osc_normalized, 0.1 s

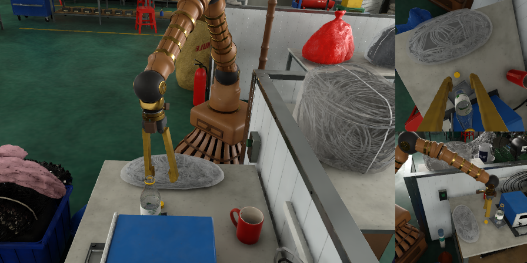R 910 440 898, -4 12 -99, -54 83 13, 60. Camera 1471 1098 1587, -64 -58 -51, -69 72 5

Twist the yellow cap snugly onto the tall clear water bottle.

[0.024, 0.000, -0.094, -0.053, -0.028, 0.117, 0.25]
